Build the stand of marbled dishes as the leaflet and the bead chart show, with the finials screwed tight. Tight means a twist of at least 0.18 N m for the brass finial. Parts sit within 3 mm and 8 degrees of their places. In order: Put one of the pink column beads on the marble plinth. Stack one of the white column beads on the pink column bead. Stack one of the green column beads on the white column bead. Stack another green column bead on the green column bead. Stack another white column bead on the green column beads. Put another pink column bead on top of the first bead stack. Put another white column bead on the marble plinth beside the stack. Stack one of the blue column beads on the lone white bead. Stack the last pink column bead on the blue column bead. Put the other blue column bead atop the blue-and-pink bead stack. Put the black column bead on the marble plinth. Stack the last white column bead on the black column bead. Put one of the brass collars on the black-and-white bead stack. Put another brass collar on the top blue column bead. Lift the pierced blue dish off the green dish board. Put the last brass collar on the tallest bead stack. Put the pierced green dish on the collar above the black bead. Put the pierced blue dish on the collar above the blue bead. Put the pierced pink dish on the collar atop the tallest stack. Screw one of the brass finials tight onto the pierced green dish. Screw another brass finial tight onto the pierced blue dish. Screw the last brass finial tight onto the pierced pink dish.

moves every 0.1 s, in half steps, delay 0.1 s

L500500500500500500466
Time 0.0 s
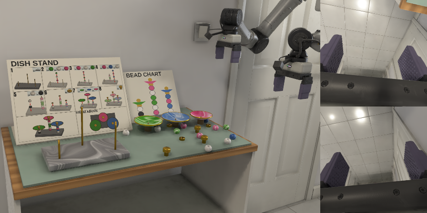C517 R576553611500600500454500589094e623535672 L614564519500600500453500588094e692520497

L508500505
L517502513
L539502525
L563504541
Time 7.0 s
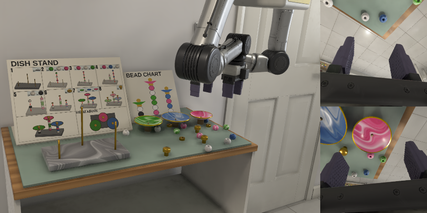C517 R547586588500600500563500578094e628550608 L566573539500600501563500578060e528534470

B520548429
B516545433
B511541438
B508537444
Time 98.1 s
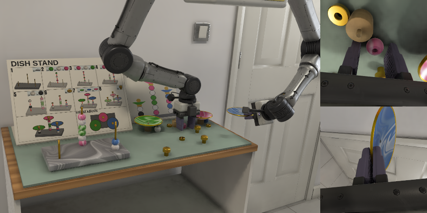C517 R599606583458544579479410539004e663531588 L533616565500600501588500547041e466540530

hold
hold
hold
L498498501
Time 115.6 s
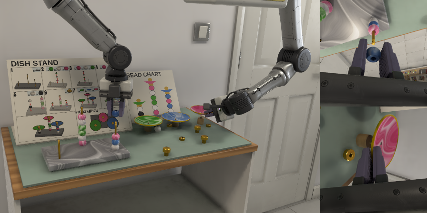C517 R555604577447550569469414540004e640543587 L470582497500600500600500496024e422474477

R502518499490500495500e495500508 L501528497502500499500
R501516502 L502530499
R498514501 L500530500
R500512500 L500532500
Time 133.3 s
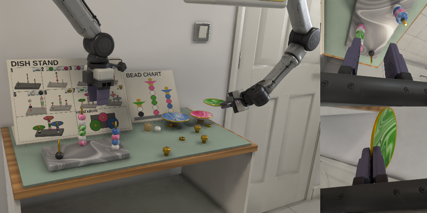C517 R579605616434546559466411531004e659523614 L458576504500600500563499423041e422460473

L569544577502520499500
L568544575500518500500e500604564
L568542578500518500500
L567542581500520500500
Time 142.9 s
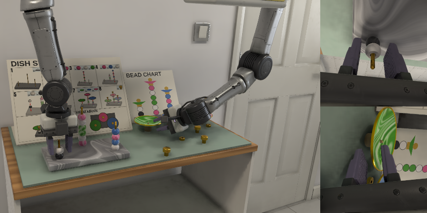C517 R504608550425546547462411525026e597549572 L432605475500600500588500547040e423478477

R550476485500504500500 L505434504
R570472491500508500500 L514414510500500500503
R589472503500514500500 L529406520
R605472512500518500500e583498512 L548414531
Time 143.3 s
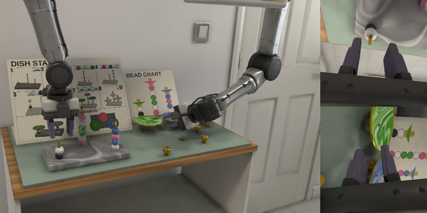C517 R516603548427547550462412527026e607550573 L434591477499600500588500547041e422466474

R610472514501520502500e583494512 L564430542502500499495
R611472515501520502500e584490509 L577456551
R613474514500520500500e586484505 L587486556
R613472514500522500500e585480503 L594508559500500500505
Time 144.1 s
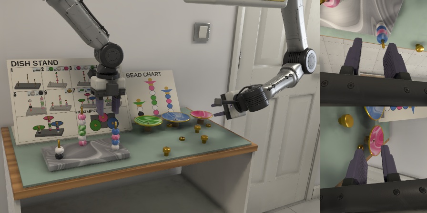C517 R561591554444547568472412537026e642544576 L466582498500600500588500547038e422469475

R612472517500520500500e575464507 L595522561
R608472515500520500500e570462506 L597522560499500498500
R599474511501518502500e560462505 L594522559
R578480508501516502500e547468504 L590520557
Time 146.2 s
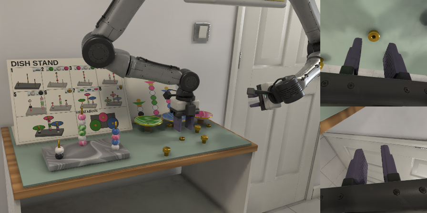C517 R594582558459546579480411542026e665531578 L528607536500600500588500547038e453534515

L500546500
L500542500e511508507
L500530500
L498514501
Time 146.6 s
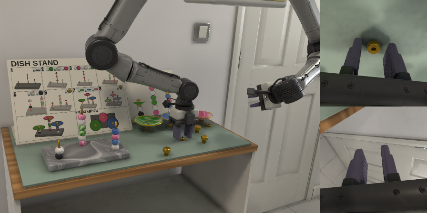C517 R594582558459546579480411542026e665531578 L528615536500600500588500547038e456536515

hold
hold
L498500501500500500462
hold
L500500500
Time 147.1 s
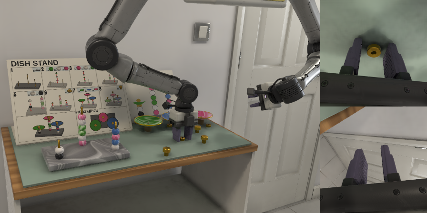C517 R594582558459546579480411542026e665531578 L527616536500600500588500547038e456536516

hold
hold
hold
R497504502500500500488 L500494500
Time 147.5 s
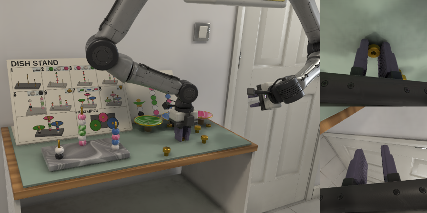C517 R594582558459546579480411542026e665531578 L527616536500600500588500547020e456536515

R487508506500498500500 L497482499
R471518511499496498500 L489460493500504500500
R454528517499494498500 L473438484500510500500
R436538522497490499500 L457420473500516500500e441458485
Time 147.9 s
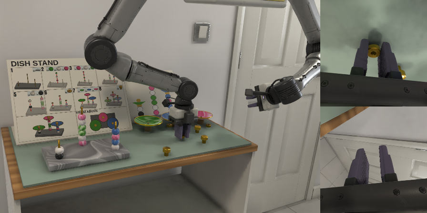C517 R592584559458547578479412541017e663533579 L527612536500600500589500546020e454535515

R423546527497488499500 L446412470500518500500e433446483
R418552530496488498500 L438414466500518500500e429436474
R417554529496488498500 L430422456500518500500e430426459
R423550527498488497500 L420440448500520500500e430416449
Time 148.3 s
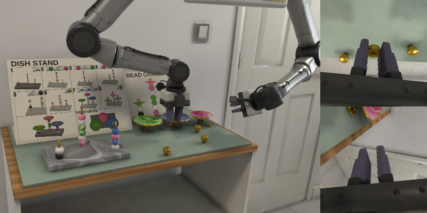C517 R577593564453548574475412541014e654538581 L516595530501600500594499535020e441524510

R432542526499488498500 L412462442500522500500e434408444
R447530521497492499500 L406480441501524502500e439400441
R465520515497494499500 L401488440500522500500e449392438
R481512507 L400488438500520500500
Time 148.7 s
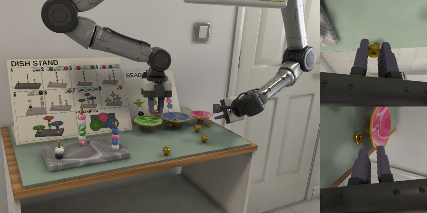C517 R562602570448549570471413540014e643543584 L499586518500600501598499521020e427506499

L400490438500518500500
L401490437500520500500
L401490437500520500500
L403490436498520501500
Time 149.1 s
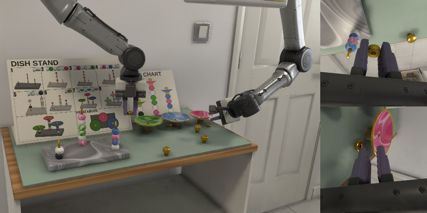C517 R560604571447550568470414540014e642543585 L478584505501600500600499506020e421483485

L402494434499518503500
L401494437501518502500
L400492438500518500500
L405494442500520500500
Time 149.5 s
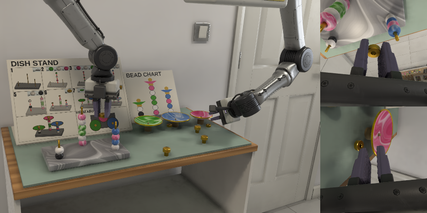C517 R560604571447550568470414540014e642543585 L458582492500600500600500492020e422465474

L411504445500522500500
L421520450500520500500
L433538457500516500500
L450546470498512501500
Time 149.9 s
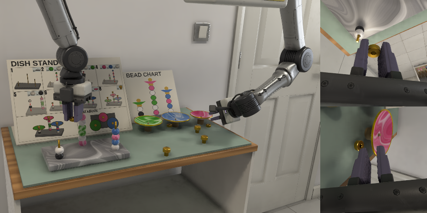C517 R560604571447550568470414540014e642543585 L439583480501600500597499478020e423458471

L469540481498510501500
L485524491
L493510497
hold
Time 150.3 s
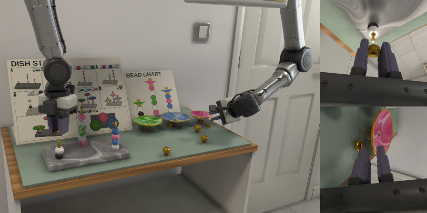C517 R560604571447550568470414540014e642543585 L432591476500600500596500471020e422464473

L500500500
hold
hold
R496506505 L501508502
R491510513 L501518502
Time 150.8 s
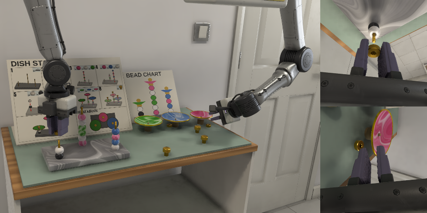C517 R560604571447550568470414540014e642543585 L431591476500600500596500471020e422464474

R484516524 L501528502
R479518527 L500530500
R482516523 L498530501
R487510517 L499528503
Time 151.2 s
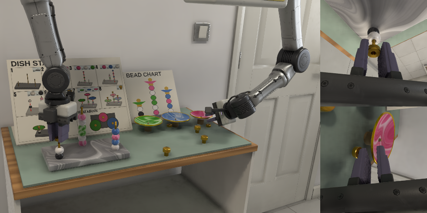C517 R556607575447550569470413540014e639544586 L431597476500600500596500471020e422469476

R495506510 L499524503
L499520503
L499510503
L499504503
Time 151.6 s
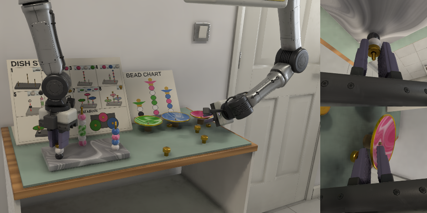C517 R555608577447550569470414540014e638544587 L431602476500600500596499471020e422474478

hold
hold
R500500500500500500486 L499500503502500499520
hold
hold
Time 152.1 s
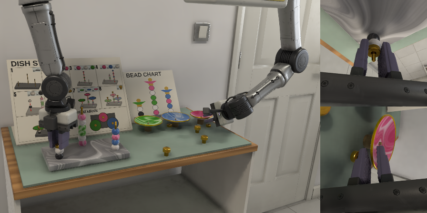C517 R555608577447550568470414540014e638544587 L431602476501600500596499471020e422475478

hold
hold
hold
hold
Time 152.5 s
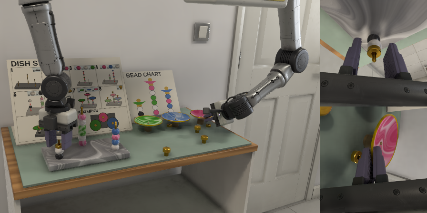C517 R555608577447550568470414540004e638544587 L431602476501600500596499471040e422475478

hold
R501494502 L500494500
R501484502 L500482500
R513480509502498499500e516492521 L503458505
R534482524502494499500 L511432514500496500500
R560490543500490500500 L525416525500492500503
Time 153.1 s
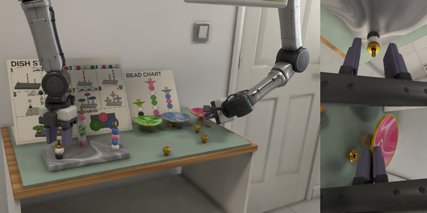C517 R556606577447550568469414540004e639543588 L432598477501600500596499471040e422471477

R578498553500488500500 L544412532500488500500
R587502559500488500500 L561424544500486500500
R586502557500488500500e560446554 L577450555500484500495
R579502554500488500500 L589480567502484499500
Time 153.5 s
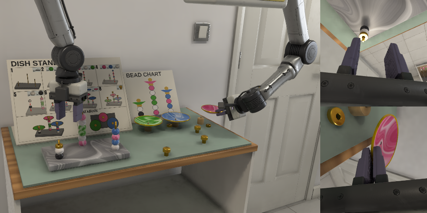C517 R571605587442551564466414537004e652535599 L440580483500600500598500479043e424455469

R570504548500488500500 L591504570502484499500
R557506535500490500500 L591516570500484500500
R539504525 L590520571500484500500
R520502513500498500500 L590520571500486500500e485592563
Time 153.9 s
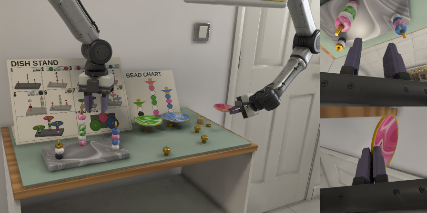C517 R586605597437551559463414535004e662525607 L458579497500600500600500490038e422464474

L590522569500486500500
L591522570500486500500
L591522570500484500500
R500500500 L589520574500484500500e519604580
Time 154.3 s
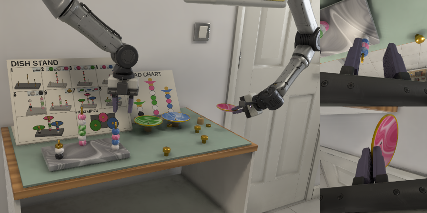C517 R588606599436551558463414534004e663524608 L477584512500600500600500501038e420484488

L589520574502486499500e528600582
L590520571502486499500e538598580
R500500500 L593520569500486500500e552596579
L594520571500486500500e559592576
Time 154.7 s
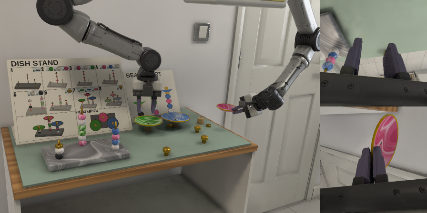C517 R588606599436551558463414534004e663524608 L495588527500600501599500512038e426505504

L590522571500486500500e566584572
L587522571500486500500e570576570
L587522571500486500500e574566565
L588522572500484500500e577560563
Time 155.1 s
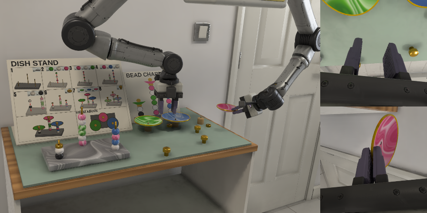C517 R588606599436551558463414534004e663524608 L514593541500600500598500522038e440523520

L589522570500484500500e582554559
L589520567500486500500e584548556
L591518566502486499500e587544552
L590516569502486499500e590538550
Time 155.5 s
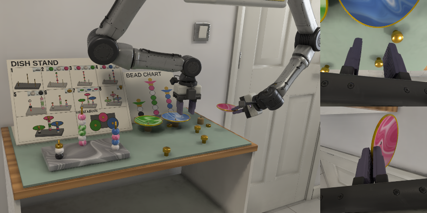C517 R588606599436551558463414534004e663524607 L533597556500600500595500532038e457535532

L590516571500486500500e592530549
L582518567500486500500e589520544
L567526555500488500500e575516533
L547530537502492499500e558512520
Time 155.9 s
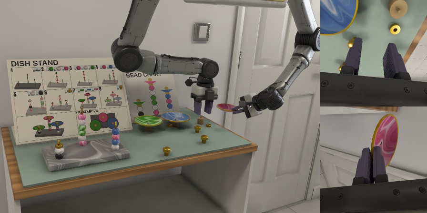C517 R588606599436551558463414534004e663524608 L551601570500600500591500542038e476541543

L528528522502494499500e537508510
L514520510
L503510505500498500500
hold
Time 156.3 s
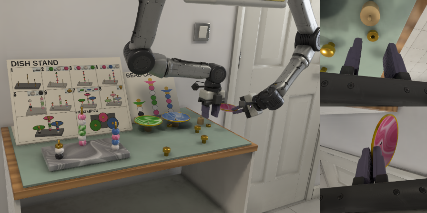C517 R588606599436551558463414534004e663524608 L558606576500600501589500547038e485543546

L500500500
hold
L499504498
L497512499
L497526499
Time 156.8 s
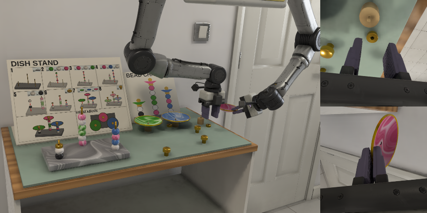C517 R588606599436551558463414534004e663524608 L558607576500600501588500547038e485543545

L496540498
L498542497
L499534498
L500520500
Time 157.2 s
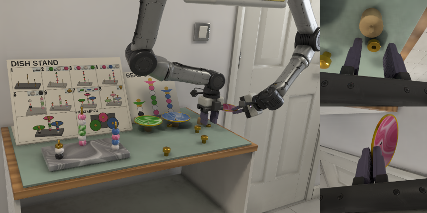C517 R588606599436551558463414534004e663524608 L558614576500600501588500547038e487544544

hold
hold
L500500500500500500463
hold
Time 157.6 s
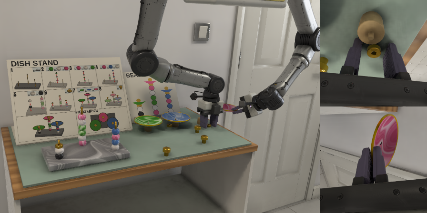C517 R588606599436551558463414534004e663524608 L558617576500600501588500547038e488544544

hold
hold
hold
hold
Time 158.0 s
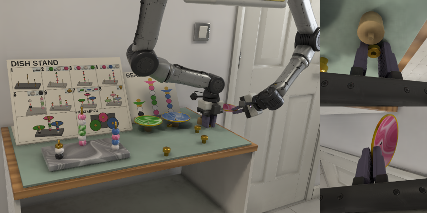C517 R588606599436551558463414534004e663524608 L558617576500600501588500547020e488544544

L498498501
L497486499
R500498500 L493472497500502500500e483494506
R497490499 L484450486500508500500e463490505
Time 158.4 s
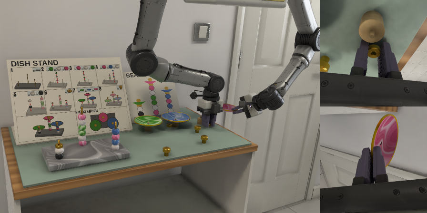C517 R588606599436551558463414534004e663524608 L557615576500600501588500547020e487544544

R493482497 L470434474500516500500e445486499
R473480484501502502500 L458440463500520500500e436484493
R451484467501506502500 L450454458500522500500
R431494454500510500500e456546471 L442470445498524501500
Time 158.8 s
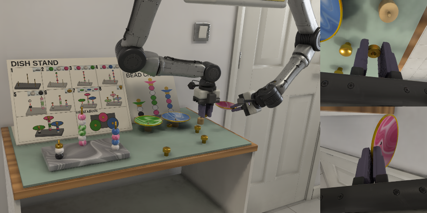C517 R585602597437550559463413534004e663524607 L551603570500600501593499536020e477542544

R422502447500514500500e442556461 L431478435498524501500
R417508443500514500500e434560452 L422482428500526500500
R416508442500512500500e433556445 L418480426500526500500
R423508449500512500500e437546448 L417480424500528500500
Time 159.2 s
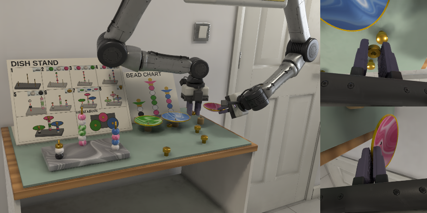C517 R569603586442550565467413538004e652534600 L536598556500600501598499519020e461537537

R434506459500510500500e442538453 L418480426498528501500
R455504469500506500500e458524467 L418482426498526501500
R472502482500504500500 L418482426500526500500
R487500491 L417482424500528500500
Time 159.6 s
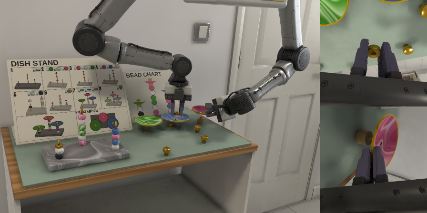C517 R556604578447550568469413539004e641542590 L519594541500600501600500500020e444527528

L413482422500528500500e430428438
L414480424500526500500
L414480427500526500500e445418412
L416480423498528501500e456414393
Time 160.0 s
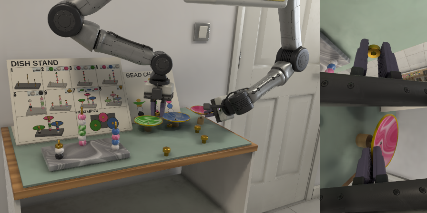C517 R555604577447550568469413540004e639543589 L501590525501600501598500480020e430512514

L416480418498528501500e465406392
L417480420500526500500e474400405
L418480422500526500500e482398412
L423482426500526500500e490404424
